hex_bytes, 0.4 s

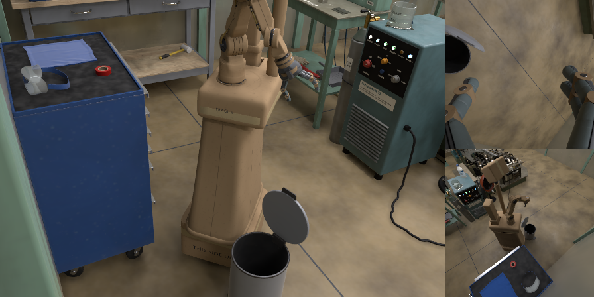R 304 656 1284, 55 83 0, 83 -55 -11, 90, tips 0 -52 122, 10 51 123, -10 52 123. Camera 1711, 3 58 82, 100 -5 0

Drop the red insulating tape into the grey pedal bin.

8496AA65977A71FB8C207800800800800800800800800800
